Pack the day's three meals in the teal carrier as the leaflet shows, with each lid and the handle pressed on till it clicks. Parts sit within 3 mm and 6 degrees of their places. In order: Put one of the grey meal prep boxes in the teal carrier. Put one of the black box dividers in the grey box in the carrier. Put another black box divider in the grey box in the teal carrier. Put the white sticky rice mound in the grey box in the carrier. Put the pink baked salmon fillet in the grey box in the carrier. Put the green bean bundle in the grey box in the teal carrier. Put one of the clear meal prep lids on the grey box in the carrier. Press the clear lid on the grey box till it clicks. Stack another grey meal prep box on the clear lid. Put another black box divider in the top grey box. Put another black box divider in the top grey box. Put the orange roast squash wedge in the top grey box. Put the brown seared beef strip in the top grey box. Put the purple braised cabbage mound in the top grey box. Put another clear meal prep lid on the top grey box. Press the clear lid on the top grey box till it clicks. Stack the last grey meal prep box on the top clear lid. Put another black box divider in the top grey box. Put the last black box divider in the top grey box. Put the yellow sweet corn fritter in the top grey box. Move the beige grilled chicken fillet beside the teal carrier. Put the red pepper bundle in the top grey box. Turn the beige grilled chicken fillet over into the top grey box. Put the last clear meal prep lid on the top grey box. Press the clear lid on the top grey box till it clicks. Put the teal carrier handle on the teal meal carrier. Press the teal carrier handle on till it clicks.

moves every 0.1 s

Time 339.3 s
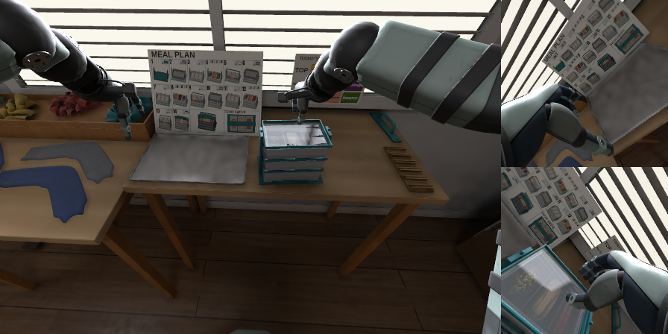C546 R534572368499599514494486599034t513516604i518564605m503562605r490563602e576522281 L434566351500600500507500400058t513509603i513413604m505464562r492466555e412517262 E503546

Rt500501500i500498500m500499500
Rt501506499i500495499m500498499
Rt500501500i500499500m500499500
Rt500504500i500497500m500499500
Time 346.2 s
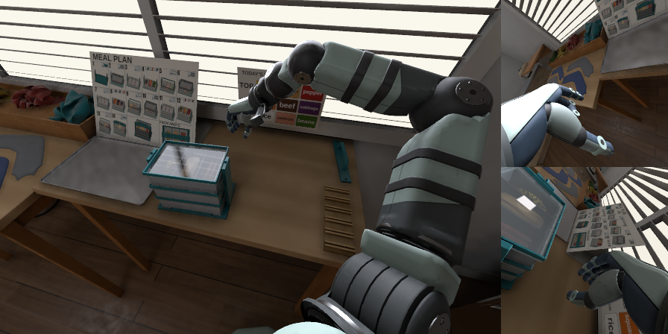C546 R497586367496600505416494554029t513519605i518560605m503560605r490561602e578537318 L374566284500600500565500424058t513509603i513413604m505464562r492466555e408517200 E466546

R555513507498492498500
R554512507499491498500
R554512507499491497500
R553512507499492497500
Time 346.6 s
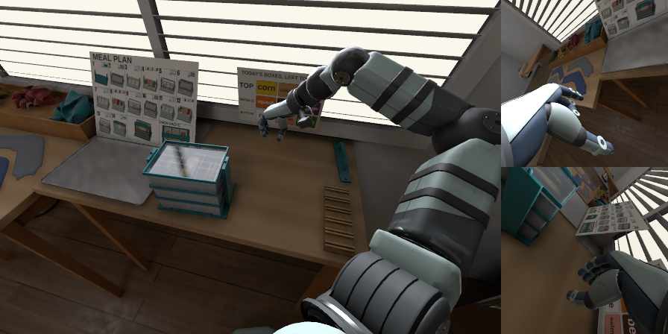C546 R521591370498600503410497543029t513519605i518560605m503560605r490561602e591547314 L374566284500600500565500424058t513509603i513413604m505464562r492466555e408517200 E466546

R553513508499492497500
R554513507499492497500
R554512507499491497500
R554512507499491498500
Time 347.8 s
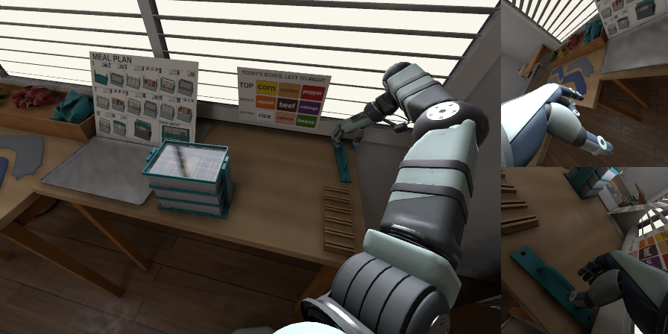C546 R581609380507600499401507512029t513519605i518560605m503560605r490561602e585547318 L374566284499600500565500424058t513509603i513413604m505464562r492466555e408517200 E466546

hold
R499499498
R499498498500500500500
hold
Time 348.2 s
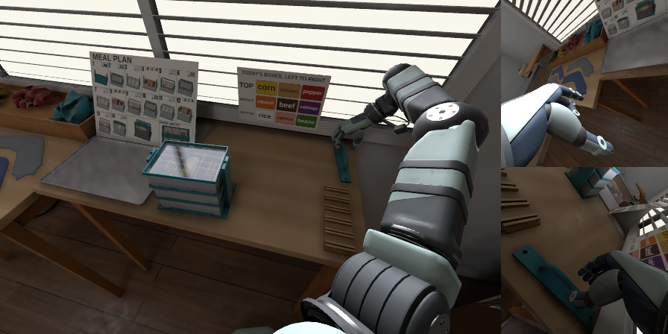C546 R581609380507600499401507512029t513519605i518560605m503560605r490561602e585548318 L374566284500600500565500424058t513509603i513413604m505464562r492466555e408517200 E466546

R500499499
hold
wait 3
R499499498
R498499498
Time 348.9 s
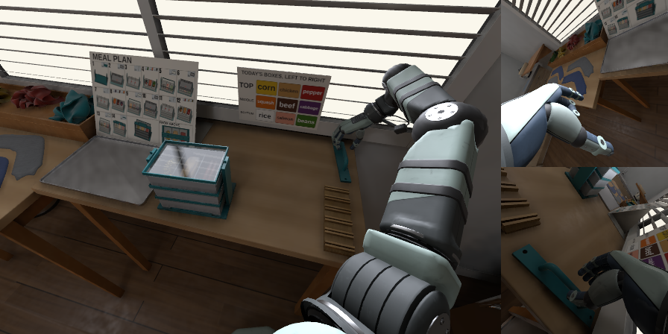C546 R581609381507600499401507512029t513519605i518560605m503560605r490561602e585548318 L374566284500600500565500424058t513509603i513413604m505464562r492466555e408517200 E466546

R498498498
hold
hold
hold
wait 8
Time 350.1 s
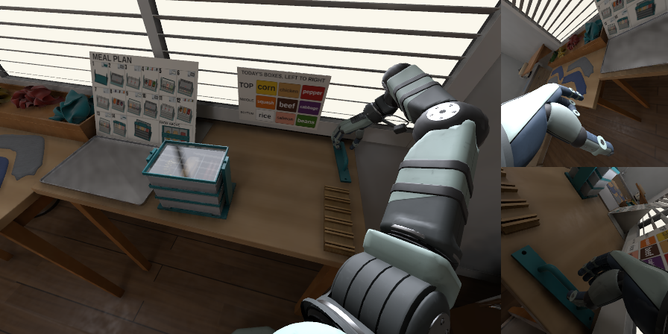C546 R581609380507600499401507512029t513519605i518560605m503560605r490561602e585547318 L374566284499600500565500424058t513509603i513413604m505464562r492466555e408517200 E466546

R501505496
R503510495
R503511496
R501509498t500503500i500498500m500499501r500498500
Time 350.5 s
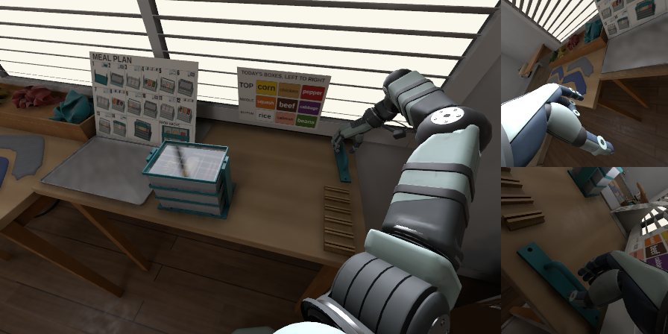C546 R582613380507600499401507512029t513519605i518560605m503560605r490561602e587549318 L374566284499600500565500424058t513509603i513413604m505464562r492466555e408517200 E466546

R500506498t500506500i500495500m500496501r500495500
R500503498i500495500m500495500
Rt500505500i500494500m500494500r500495500
Rt500505500i500494500m500494500r500495500
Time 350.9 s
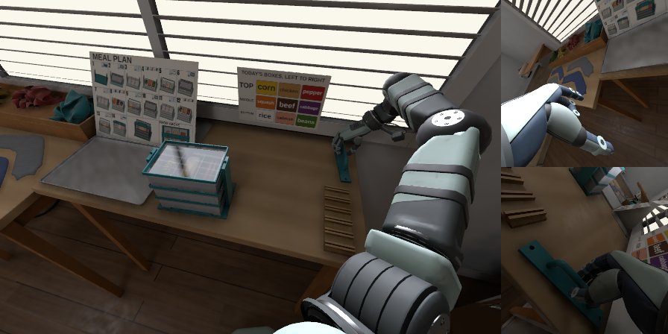C546 R582615379507600499401507512017t513525605i518554606m503555606r490555602e587550317 L374566284499600500565500424058t513509603i513413604m505464562r492466555e408517200 E466546

Rt500505500i500494500m500495500r500495500
Rt499505500i500494500m500494500r500495500
Rt499505500i500494500m500494500r500495500
Rt500506500i500494500m500494500r500495500
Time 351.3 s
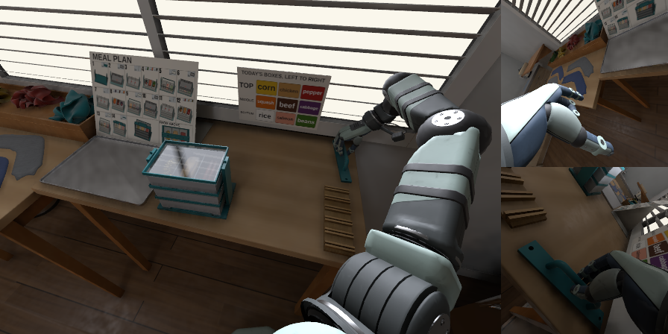C546 R582615379507600499401507512007t512529605i518548606m503548606r490550602e587550317 L374566284500600500565500424058t513509603i513413604m505464562r492466555e408517200 E466546

Rt500503499i500498499m500499499r500494500
Rt501508497i500497498m500499498r500499499
Rt501511496i500496498m500499498r500498499
Rt500510497
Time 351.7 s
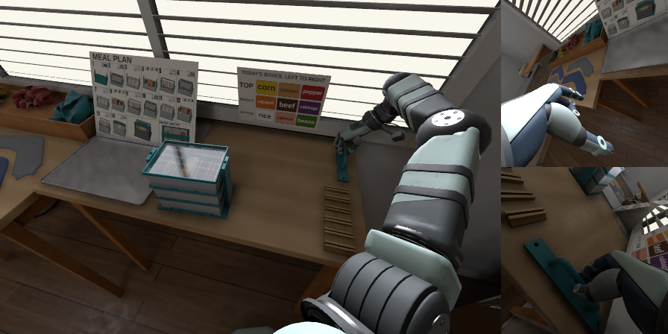C546 R582615379507600499401507512005t513531605i518548606m503548605r490548602e587550317 L374566284499600500565500424058t513509603i513413604m505464562r492466555e408517200 E466546

R499499498i499494498m500497499r500499500
hold
hold
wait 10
Rt499508497i500494498m500498500r500498499
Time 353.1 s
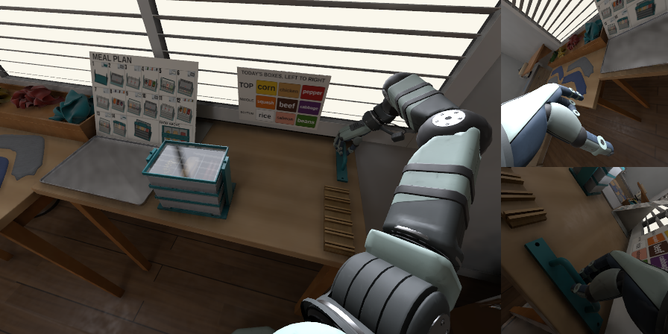C546 R582615379507600499401507512005t513531605i517548605m503548605r490548602e588550317 L374566284499600500565500424058t513509603i513413604m505464562r492466555e408517200 E466546

hold
hold
hold
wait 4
R500486499
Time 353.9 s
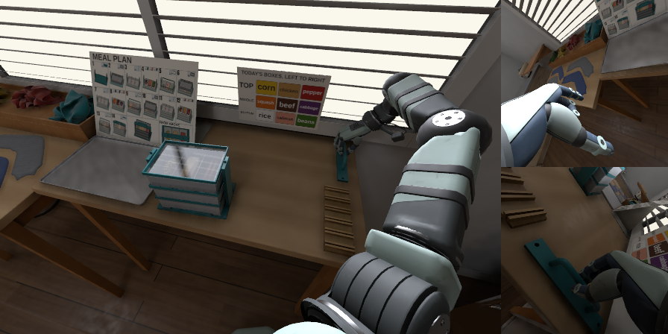C546 R582615379507600499401507512004t513531604i517548605m503547606r489547602e588550317 L374566284499600500565500424058t513509603i513413604m505464562r492466555e408517200 E466546

R500472498
R499459498
R500451498
R500447498
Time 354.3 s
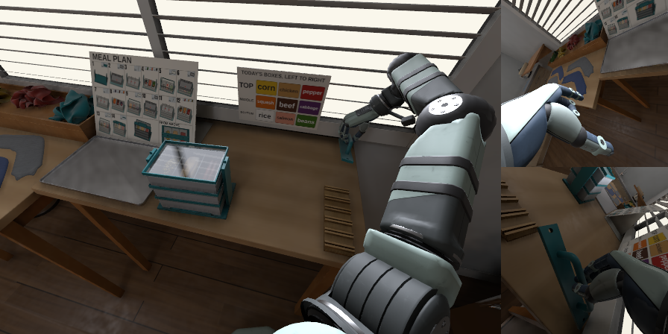C546 R582599380507600499401507512001t512533604i517545605m503547606r489547602e582542317 L373566284499600500565500424058t513509603i513413604m505464562r492466555e408517200 E466546

R500447497t499505499i500497500e477481503
R500447498e479485503
R500447499e484487501
R500448498e490490499
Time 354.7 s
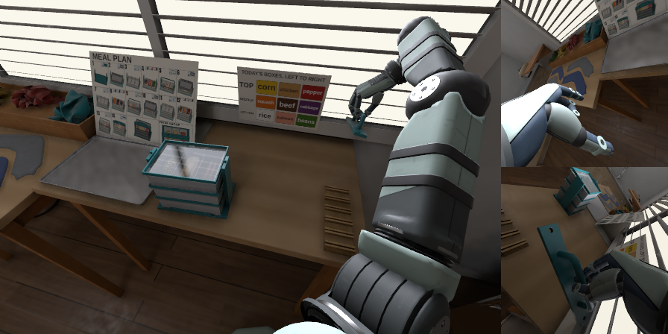C546 R582577380507600499401507512002t512532604i517545606m503547606r489547602e574535317 L374566284500600500565500424058t513509603i513413604m505464562r492466555e408517200 E466546

R500450497e494494499
R500460497e498498500
R500472498e500502502
R500486499
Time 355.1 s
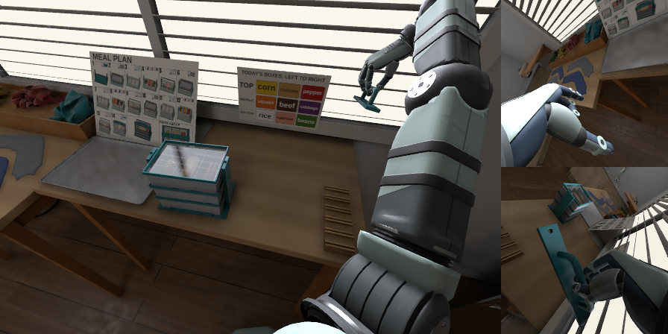C546 R582559379507600499401507512002t512532604i517545606m503547606r489547602e573533317 L374566284499600500565500424058t513509603i513413604m505464562r492466555e408517200 E466546

hold
hold
hold
hold
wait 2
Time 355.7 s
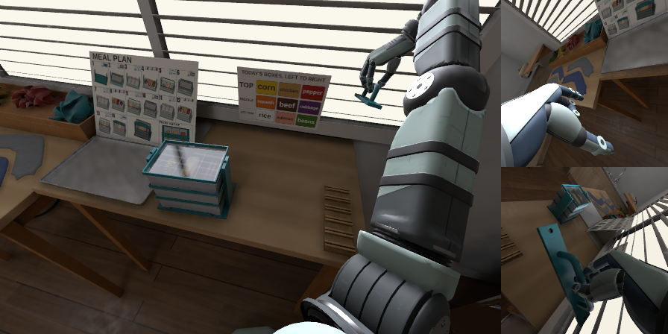C546 R582559380507600499401507512002t512532604i517545606m503547606r489547602e573533317 L374566284499600500565500424058t513509603i513413604m505464562r492466555e408517200 E466546

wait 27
Rt501506498i500496498m501498499
hold
hold
hold
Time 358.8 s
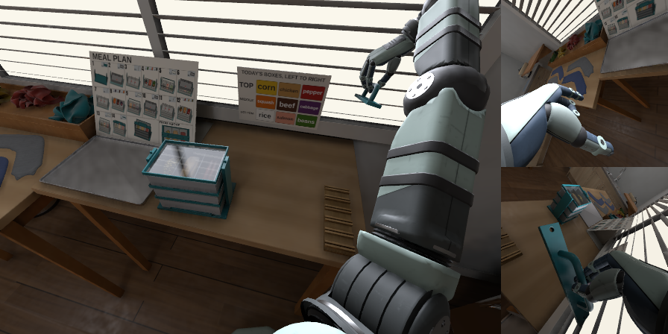C546 R582559380507600499401507512001t513532604i518545605m504547605r489547602e573533317 L374566284499600500565500424058t513509603i513413604m505464562r492466555e408517200 E466546

hold
hold
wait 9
R486503497e498485491
R471509495e496475483
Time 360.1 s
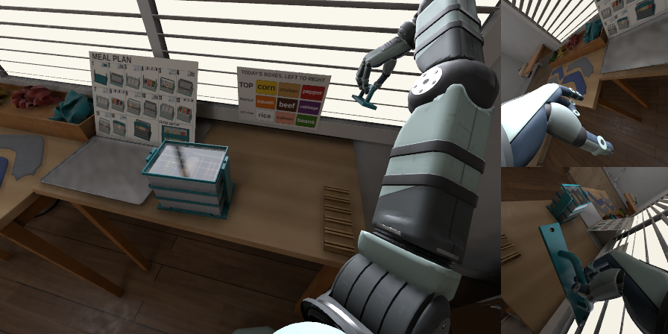C546 R578560379507600499401507512001t513532604i518545605m504547605r489547602e572531316 L374566284499600500565500424058t513509603i513413604m505464562r492466555e408517199 E466546

R458512492e497475481
R450515491e501483484
R445514490500501500500t500505499i500498500r501498499e506490487
R446513489e512498492
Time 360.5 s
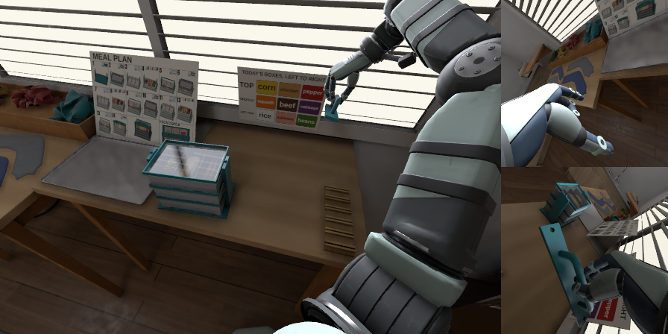C546 R557567376507600499401507513001t513532604i518545605m504546605r490547602e574523308 L374566284500600500565500424058t513509603i513413604m505464562r492466555e409517200 E466546

R446510488500502500500e515505495
R446507486500503500500
R446503484501503500500i499496498r500499500
R446501483501503501500
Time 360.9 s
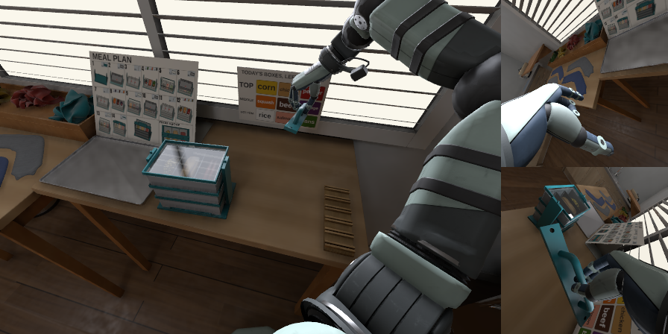C546 R534570370508600499402508517001t513532605i517545605m504546605r490547602e579525307 L374566284500600500565500424058t513509603i513413604m505464562r492466555e408517200 E466546

R446499482500504501500
R446497482500505501500
R447495480500505501500i500498499
R447493478500505501500t500506498i500497499m500497499
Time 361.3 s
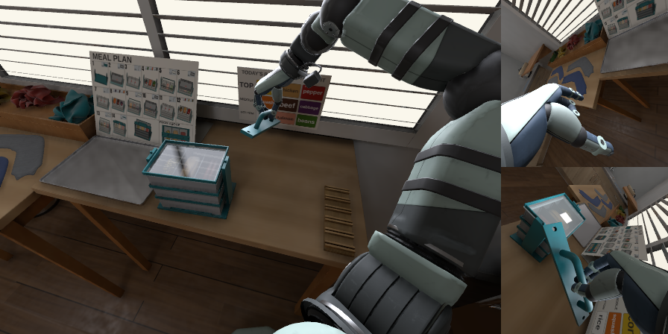C546 R511569362507600498403507524001t513532605i517545605m504546605r490547602e578525308 L374566284500600500565500424058t513509603i513413604m505464562r492466555e409517200 E466546

R448492478500507500500
R448492478500509500500e476491506
R450492478501512501500
R453493479500515501500
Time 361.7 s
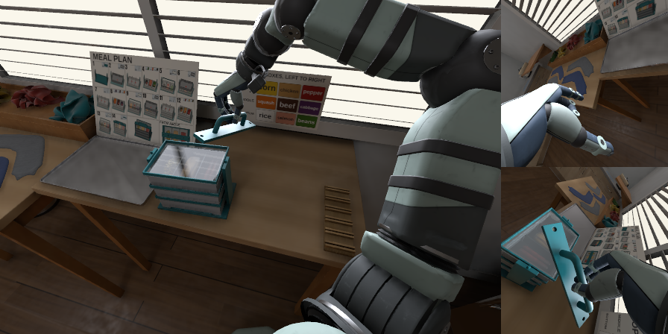C546 R489566353507600498408507538000t513532604i517545605m504546605r490546602e569521310 L374566284500600500565500424058t513509603i513413604m505464562r492466555e409517200 E466546

R460495482500517501500
R469496486500519501500
R479498489500520501500
R486499492500520501500
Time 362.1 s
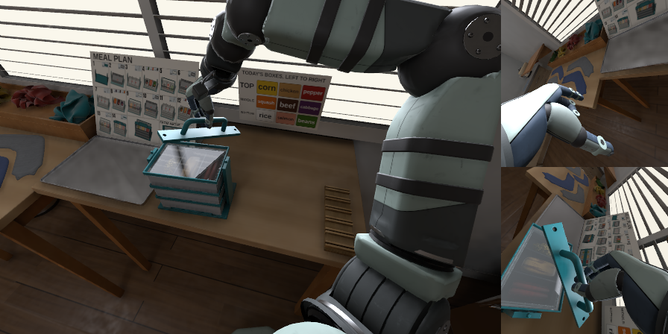C546 R476565347505600496422507562000t513532604i517545605m504546605r490546602e558516308 L374566284500600500565500424058t513509603i513413604m505464562r492466555e409517200 E466546

R490499493500520501500
R491499494500519500500
R491499494500519500500
R491500494501520500500
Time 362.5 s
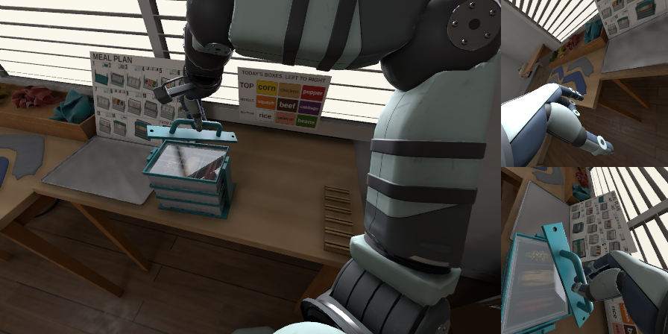C546 R472565345504600494443507582000t513532604i517545605m504546605r490546602e550512305 L374566284500600500565500424058t513509603i513413604m505464562r492466555e409517200 E466546

R491500493501520500500
R491499494500520501500
R492499494500520501500
R492500494500519500500
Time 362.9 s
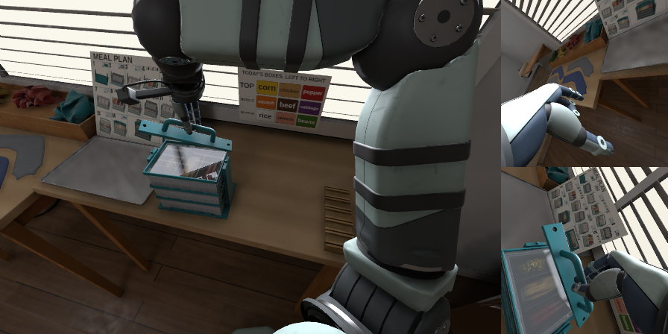C546 R468565342502600494470506595000t513532604i517545605m504546605r490546602e539509300 L374566284500600500565500424058t513509603i513413604m505464562r492466555e409517200 E466546

R491501493500519500500e468495483
R491500493500520500500e467494477
R491499493500519500500e467495474
R492500494500518500500e469499477
